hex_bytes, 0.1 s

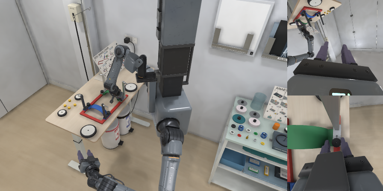R -218 1292 1444, 17 87 47, 94 0 -33, 37. L -334 1008 670, -50 16 85, -80 -45 -39, 44. Base. Camera 2228, 0 66 75, 100 1 0

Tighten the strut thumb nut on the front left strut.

7FC8007FF9217FB621BDE800800800800800800887800800800
